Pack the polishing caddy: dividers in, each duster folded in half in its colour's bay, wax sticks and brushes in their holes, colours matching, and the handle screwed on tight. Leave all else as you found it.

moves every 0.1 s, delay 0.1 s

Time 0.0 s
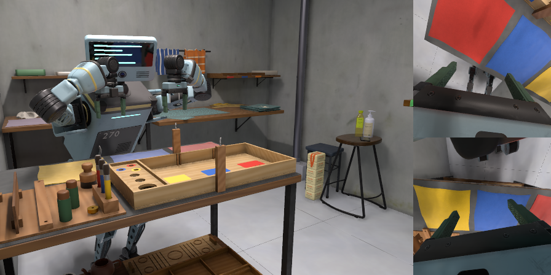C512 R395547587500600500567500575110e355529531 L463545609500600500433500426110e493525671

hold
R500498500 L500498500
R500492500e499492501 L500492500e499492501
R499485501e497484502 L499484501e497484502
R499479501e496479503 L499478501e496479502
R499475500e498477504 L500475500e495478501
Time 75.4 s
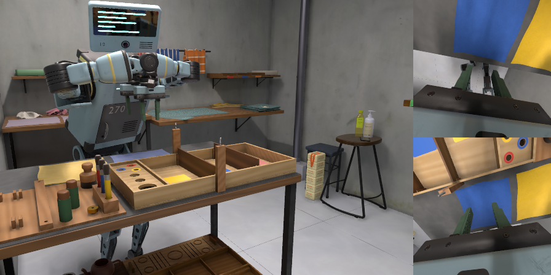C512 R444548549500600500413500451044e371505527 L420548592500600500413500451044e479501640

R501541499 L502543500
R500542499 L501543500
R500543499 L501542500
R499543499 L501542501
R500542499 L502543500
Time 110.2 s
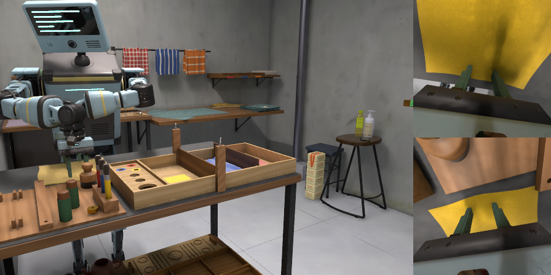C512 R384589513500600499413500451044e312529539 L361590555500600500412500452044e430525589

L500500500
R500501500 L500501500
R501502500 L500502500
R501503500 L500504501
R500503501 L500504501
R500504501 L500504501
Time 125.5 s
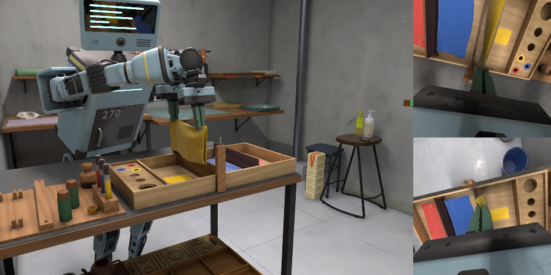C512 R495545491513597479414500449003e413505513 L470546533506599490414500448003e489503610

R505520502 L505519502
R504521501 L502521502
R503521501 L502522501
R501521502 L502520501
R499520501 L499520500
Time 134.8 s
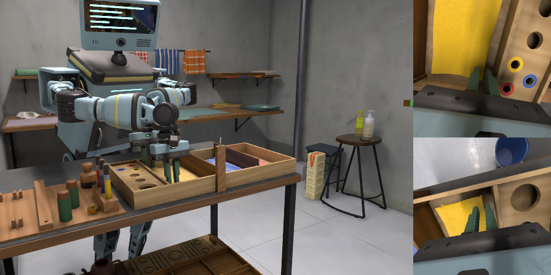C512 R473584475507599488414500449014e393525496 L447584518512597480414500449014e476523597

R501477501 L501476501
R502475502499501500500 L502476501
R502475503 L501477502
R502476503499500499500 L502477503
R501477502499500499503 L503477503500500500503
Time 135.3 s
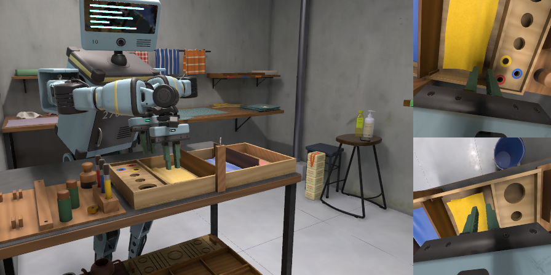C512 R473570476507599487414500449018e393519496 L448570518512597479414500449018e477516598

R501477501 L502476502
R502477502500500500503 L501476502
R502476502 L501476502
R502477502499500500500 L501477502500500500503
R502481502 L501481501
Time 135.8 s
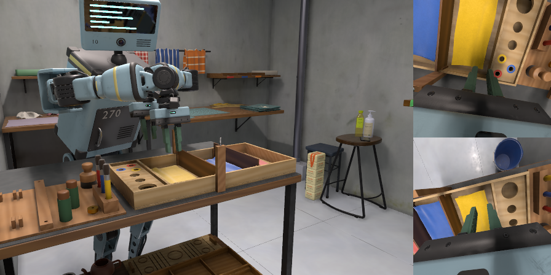C512 R474557477508599486414500449023e394512496 L449557520512597479414500449021e478509599

R501486502 L501487501
R500493501 L501493500
R500498500500500499504 L500498500
hold
R500500499500500500497 L500500500
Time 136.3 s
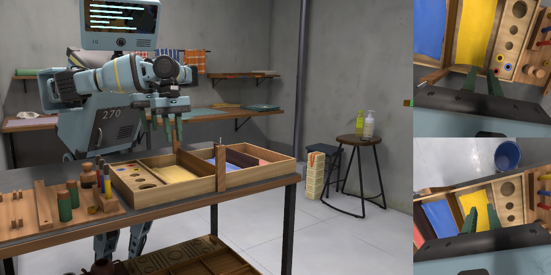C512 R474551478509598485414500449027e394509497 L449551520512597479414500449024e478506599

hold
hold
R501510502500500500495 L499497506501499500505
R503520503500500500487 L498492513502498501506
R505532504501500501500 L496487520503498502500
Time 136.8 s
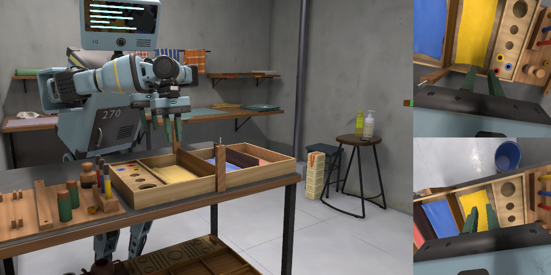C512 R475552478509598485414500449019e394510497 L449550521512597480414500449029e478506600

R508539505501500501495 L496483525504498503505
R507542505501500501500 L495481529504497503500
R506539504502500500495 L495481531504496503505
R504530503 L498481534505496504500
R502522501500500500500 L503481538505496504504
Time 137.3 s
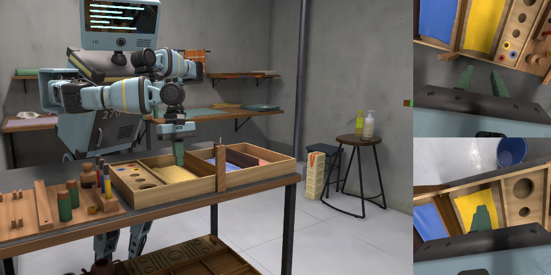C512 R478573480508599488414500449000e398520499 L446541535508599486417499444040e484501606

R501516500 L511486540504495503500e522488527
R501514500 L519492540503495502500e524485533
R500509500 L524496538503495502500e524490535
R499506500 L526497536502495502505
R499506500 L526497535502495501500
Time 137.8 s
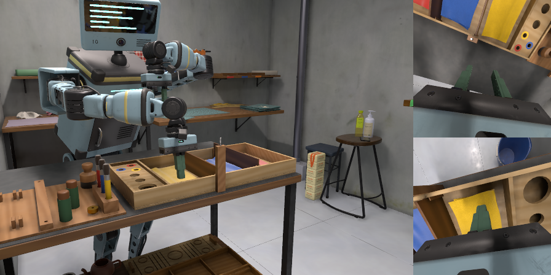C512 R479581481508599488414500449000e398524499 L453535556504600493422498437044e496495621

R500504500 L525497536503495501503
R500505500 L525497536503495501500e517500536
R500505500 L525496536502495501504e514491542
R500505500 L525496536502495501500e512491544
R499505500 L524496536502495502500e510499541
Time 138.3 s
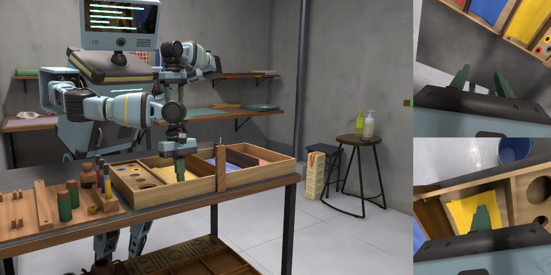C512 R478584481508599488414500449000e398526499 L467533576502600496429499430056e506495642

R499504499e501499500 L525496535502495501500e509503540
R499504499 L524497534502495501504
R500503499 L520497528502496501500
R499506500 L514500520502497501500
L508500510
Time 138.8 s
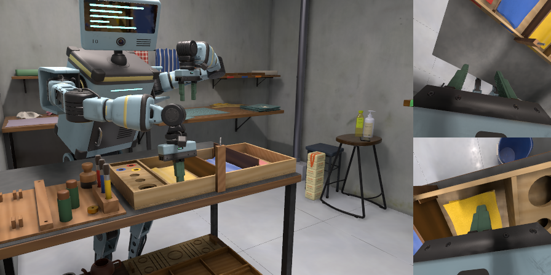C512 R478587480508599488414500449000e398526499 L479531595500600499435499424060e510496663

hold
hold
hold
hold
R499500499
R497500498
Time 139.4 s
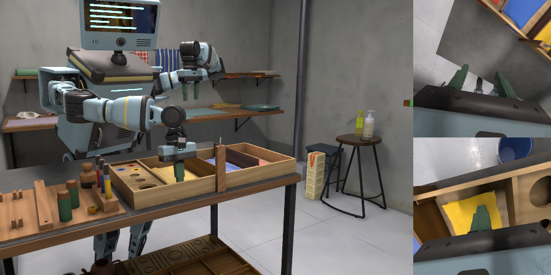C512 R478587480508599488414500449000e398527500 L481531597499600500436500423060e510497666

R494501496
R492501495
R491501495
R492501496
R492501495
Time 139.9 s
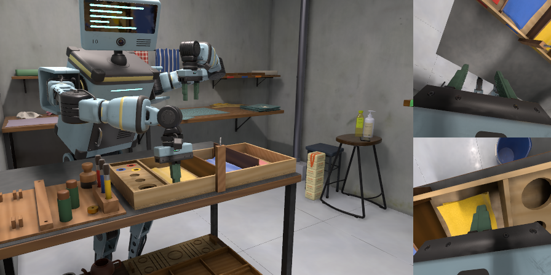C512 R475588478508599488414500449000e395527497 L481531597500600500436500423060e510497666

R492501495
R493501496
R495501498
R498500499
hold
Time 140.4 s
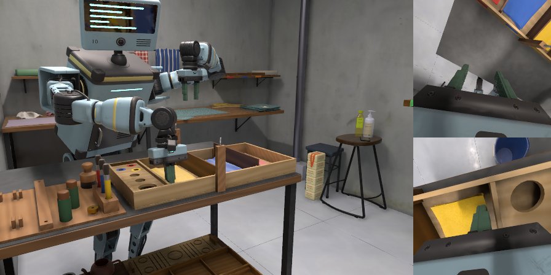C512 R471588476508599488414500449000e391527495 L481531597500600500436500423060e510497666

hold
hold
R500492500
R500483500
R501474501
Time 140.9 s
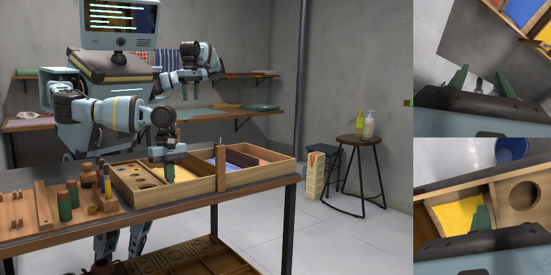C512 R471586476508599488414500449000e391526495 L481531597499600500436500423060e510497666

R501469501500500500514
R500465502499500500512
R499464504498500499523
R498465506497500498500
R497467506497500498524
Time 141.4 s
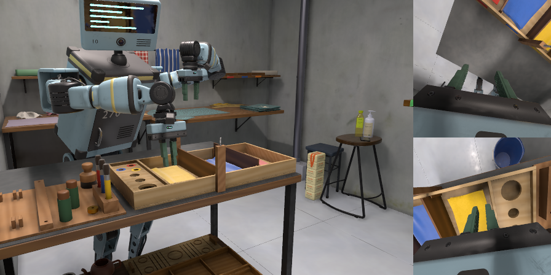C512 R471568477509599486414500449024e390518494 L481531597499600500436500423060e510497666

R497467505497500498500
R497468505497500498508
R498474505497500499500
R498481504498500499500
R499490502499500500500
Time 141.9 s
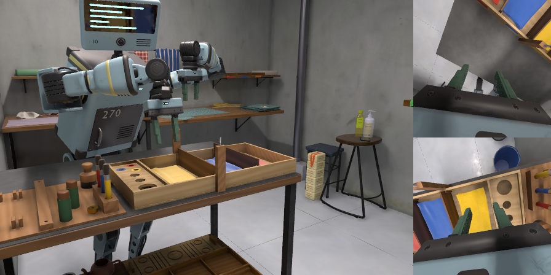C512 R469551480512597480414500449048e386511493 L481531597499600500436500423060e510497666

hold
hold
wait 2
R499500499
R497500498 B500501501
R495500497 B501503502
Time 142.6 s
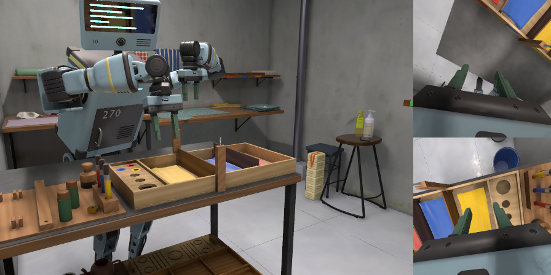C512 R469550480512597479414500449048e386509493 L481531597499600500436500423060e510497666

R493500497 B502504503
R492501496500501500500 B503505504
R491501495 L500500500 B503505504
R488500494500501500500 B503506505
R486499493500501500500 B503507506
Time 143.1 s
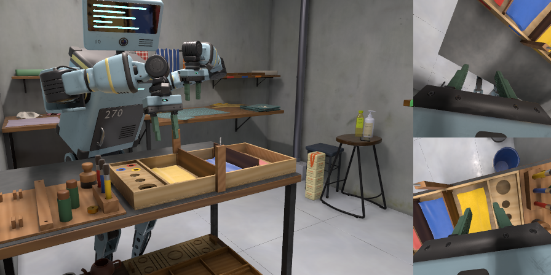C512 R469550480512597479414500449048e386510492 L484531599499600500437500422060e512497668

R485500493500502500500 B504509506
R484500492 B505509507
R482500491500501500500e482497494 B505510508
R480500490500502500500 Le499498500 B505511508
R479500490 B506511508
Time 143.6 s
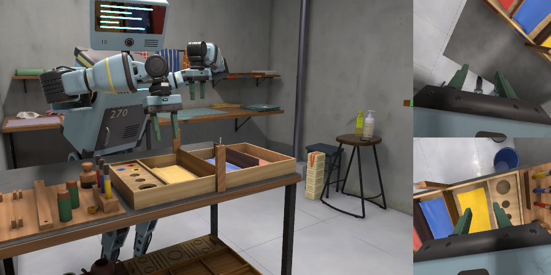C512 R469550480513597479414500449048e386510491 L489531604499600500439500421060e516497674

R479498489500502500500 B506512509
R477502488 B506513510
R476501488500502500500 B506513511
R475500488500503500500 B507513511
R474499487 B507514511
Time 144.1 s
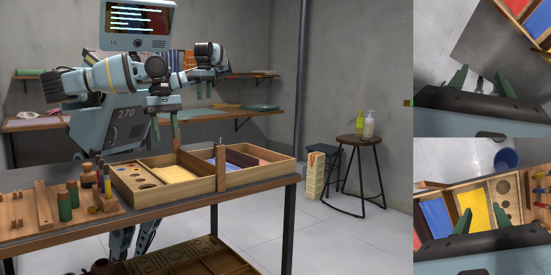C512 R469550480513597479414500449048e386510491 L497531612499600500442500418060e520496683

R474500486500502501500 B507515511
R474500487500502501500 B507515511
R473500487500502500500 B508515511
R472500486500503500500 B508515512
R473500486500503500500 B507515512
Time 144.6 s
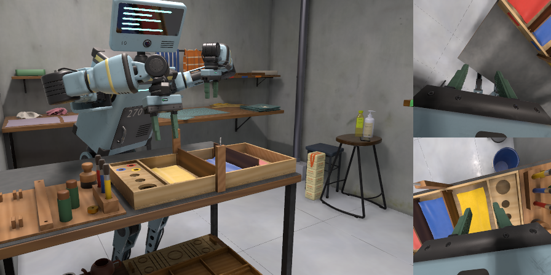C512 R469550480513597479414500449048e386512494 L505531621499600500446500416060e526496693

R473500487500502500500 B507515512
R472500487500502500500 B508515512
R473500486501503500500 B508515512
R474500486 B507515511
R474500487500502500500 B507514511
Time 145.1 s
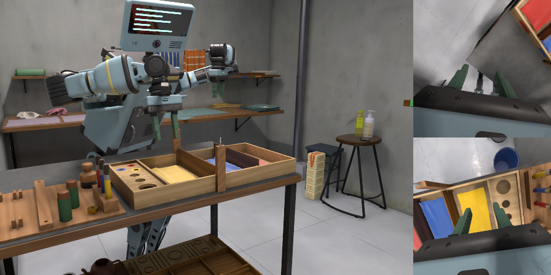C512 R469550481513597479414501449048e387513497 L514531631499600500450500414060e531496703

R473500488500503500500 B507514511
R475500488 B507513511
R477500488500502501500 B506513510
R477500488 B506513510
R477500489500502500500 B506512509
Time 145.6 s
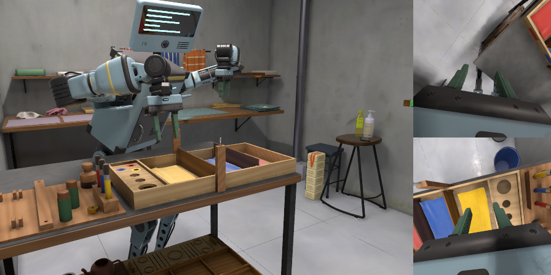C512 R469550481512597479414500449048e388514502 L521531640499600500453500412060e536496713

R479500490500502500500 B506511509
R481501490500502500500 B505511508
R482501491 B505510507
R484500492500501500500 B505509507
R485500492500502500500 B504508507
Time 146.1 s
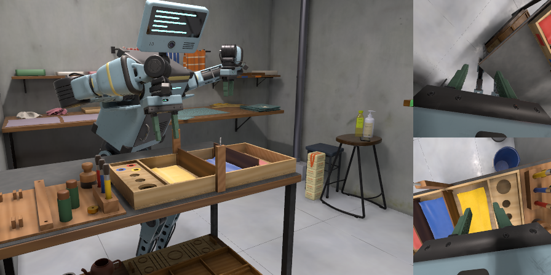C512 R469550481513597479414500449048e389515507 L527531648499600500456500410060e539496722

R487500493 B503507506
R488499494500501500500 B503506505
R490500495 B503506504
R492500496 B502505503
R495500497 B502503503
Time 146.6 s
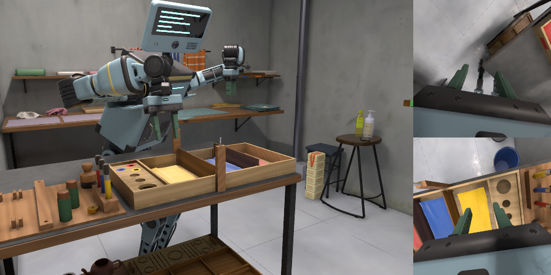C512 R469550481513597479414500449048e390516511 L530531653500600500458500409060e541496727

R495500498500501500500 B501502502
B501501501
R499500499
hold
R500500500
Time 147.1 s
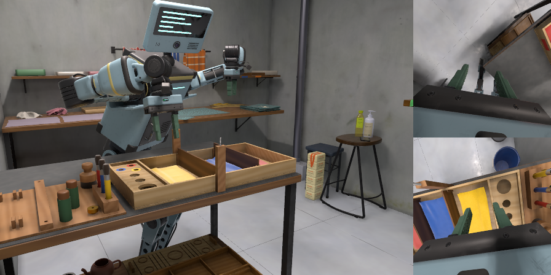C512 R469550481513597479414500449048e390516512 L532531654499600500459500409060e541496728

hold
hold
hold
R491500495501500501500
R480500490502500501500
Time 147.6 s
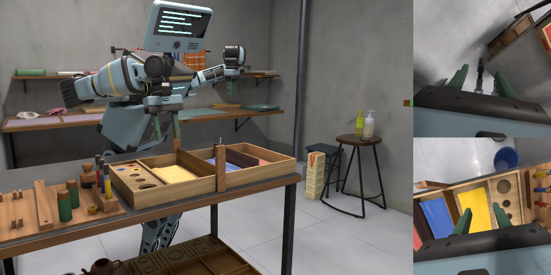C512 R469550481512597480414500449048e390516512 L532531654499600500459500409060e541496728

R469501485503500501500
R462502481503500502500
R458503479504500503500
R457502478504500503500
R457501478504500502500
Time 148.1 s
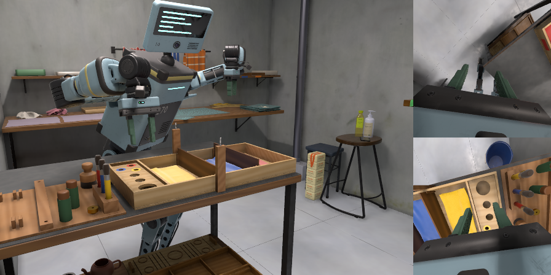C512 R450551471509599486414500449048e381517515 L532531654499600500459500409060e541496728

R458500479504500502500
R458500480504500503500
R458501480504500503500
R458502480504500503500
R459504481503500503500e497503501
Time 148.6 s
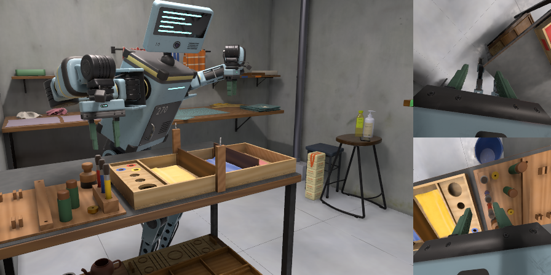C512 R427551459504600494414500449048e375517518 L532531654499600500459500409060e541496728

R460508481503500502500
R463514481503500502500
R474527485502500502500
R486539491501500502500
R494545496
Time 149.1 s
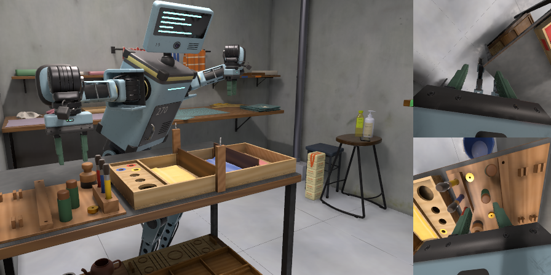C512 R409561450501600500414500449048e374517518 L531531654500600500459500409060e541497728

R499544499
R500536500
R500526499
R501513499
R501504500
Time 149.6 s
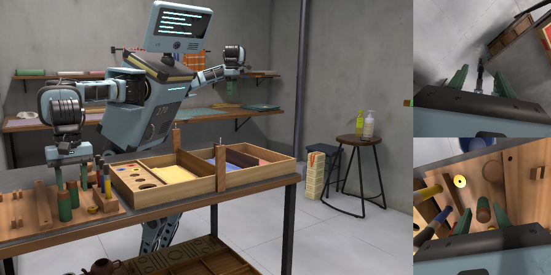C512 R408580449500600500414499449048e374518518 L532531654499600500459500409060e541497728

hold
hold
R499499500500500500496
R498500500
R498500500500500500496
hold
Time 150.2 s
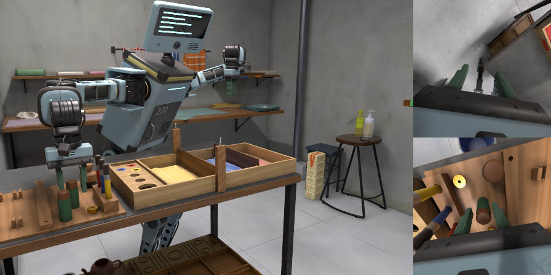C512 R407580449500600499414500449044e374518518 L532531654499600500459500409060e541497728

R500500500500500500496
hold
R501500500500500500496
hold
R500500500500500500496
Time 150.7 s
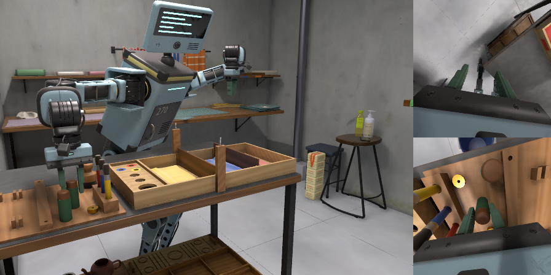C512 R407580449500600499414500449032e374518518 L532531654499600500459500409060e541497728

hold
R500500500500500500496
hold
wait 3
R499490500e498503500
R498479502
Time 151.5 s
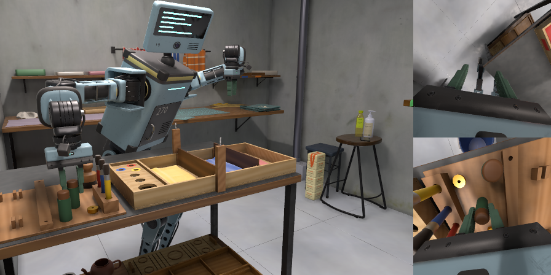C512 R407580449500600499414499449029e374518518 L532531654499600500459500409060e541497728

R495473512
R493471523
R492473532e473500518
R493478537e472502521
R500482539e476502519
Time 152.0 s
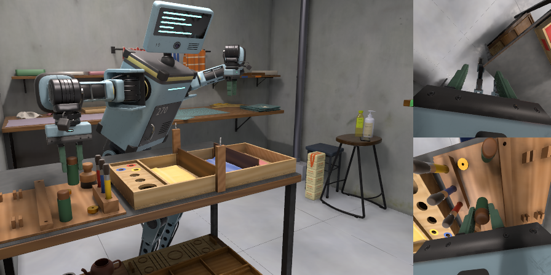C512 R404565460500600499414499449029e365518524 L532531654499600500459500409060e541497728

R511485539e483501515
R524491533e494499505
R533496527e504502496
R540498522
R541500520
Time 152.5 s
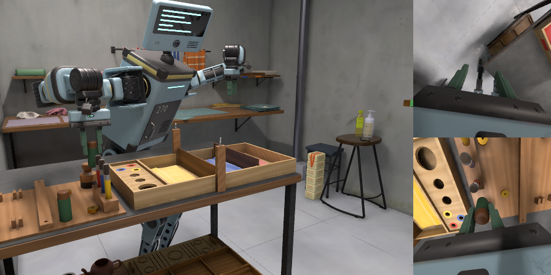C512 R415560478500600499414499449029e358518530 L532531654500600500459500409060e541495728

R541499518
R541501518
R539509515
R535516511e519502487
R522521507e512504492
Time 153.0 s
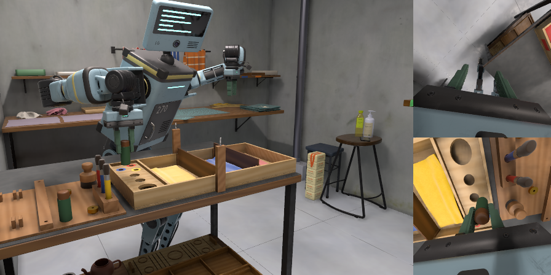C512 R436562487500600499414499449029e367517522 L532531654500600500459500409060e541496728

R508521503
R501513501
hold
hold
hold
R500501500
